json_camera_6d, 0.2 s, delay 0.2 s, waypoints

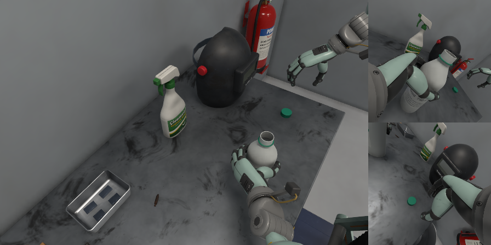R 411 -138 871, 5 65 76, -99 -5 11, 57, tips 15 11 124, 21 82 125, 4 83 125, -12 83 122. L 207 91 682, 59 -29 76, 78 45 -44, 71, tips 15 -4 124, 21 -90 125, 4 -91 125, -13 -93 121. Camera 1571, -6 -65 -76
{"right": {"position": [0.411, -0.138, 0.871], "rotation": [-0.111, 0.756, -0.645, -0.992, -0.051, 0.112], "gripper": 0.057, "thumb": [0.015, 0.011, 0.124], "index": [0.021, 0.082, 0.125], "middle": [0.004, 0.083, 0.125], "ring": [-0.012, 0.083, 0.122]}, "left": {"position": [0.207, 0.091, 0.682], "rotation": [0.217, -0.845, -0.488, 0.779, 0.451, -0.435], "gripper": 0.071, "thumb": [0.015, -0.004, 0.124], "index": [0.021, -0.090, 0.125], "middle": [0.004, -0.091, 0.125], "ring": [-0.013, -0.093, 0.121]}}

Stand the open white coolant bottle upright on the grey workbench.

{"right": {"position": [0.411, -0.138, 0.871], "rotation": [-0.105, 0.757, -0.645, -0.993, -0.043, 0.112], "gripper": 0.057, "thumb": [0.015, 0.011, 0.124], "index": [0.021, 0.082, 0.125], "middle": [0.004, 0.083, 0.125], "ring": [-0.012, 0.083, 0.122]}, "left": {"position": [0.177, 0.112, 0.656], "rotation": [0.217, -0.846, -0.488, 0.779, 0.451, -0.436], "gripper": 0.096, "thumb": [0.014, 0.008, 0.124], "index": [0.021, -0.101, 0.126], "middle": [0.004, -0.106, 0.126], "ring": [-0.013, -0.105, 0.121]}}
